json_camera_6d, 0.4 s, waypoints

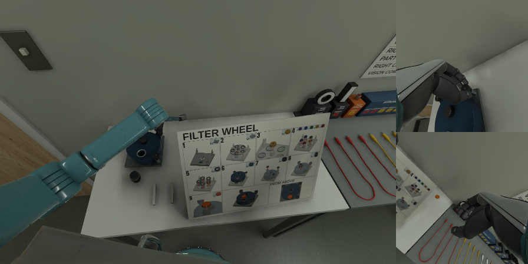R 507 -35 378, 0 61 79, -21 -77 60, 34, tips 15 22 125, 24 72 125, 6 71 125. L -154 -7 706, 0 62 79, 42 71 -56, 16, tips 17 -31 124, 24 -61 126, 7 -61 125. Base. Head 10 52. Camera 620, 0 -61 -79
{"right": {"position": [0.507, -0.035, 0.378], "rotation": [-0.977, 0.168, -0.134, -0.215, -0.773, 0.597], "gripper": 0.034, "thumb": [0.015, 0.022, 0.125], "index": [0.024, 0.072, 0.125], "middle": [0.006, 0.071, 0.125]}, "left": {"position": [-0.154, -0.007, 0.706], "rotation": [0.909, -0.329, 0.258, 0.418, 0.713, -0.563], "gripper": 0.016, "thumb": [0.017, -0.031, 0.124], "index": [0.024, -0.061, 0.126], "middle": [0.007, -0.061, 0.125]}, "base": [0.000, 0.000, 0.000], "head": [0.181, 0.909]}

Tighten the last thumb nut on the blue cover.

{"right": {"position": [0.507, -0.035, 0.378], "rotation": [-0.977, 0.168, -0.134, -0.215, -0.772, 0.598], "gripper": 0.035, "thumb": [0.015, 0.022, 0.124], "index": [0.024, 0.072, 0.125], "middle": [0.006, 0.071, 0.125]}, "left": {"position": [-0.154, -0.007, 0.706], "rotation": [0.956, -0.228, 0.182, 0.292, 0.752, -0.591], "gripper": 0.001, "thumb": [0.019, -0.064, 0.109], "index": [0.021, -0.045, 0.119], "middle": [0.006, -0.046, 0.118]}, "base": [0.000, 0.000, 0.000], "head": [0.180, 0.909]}
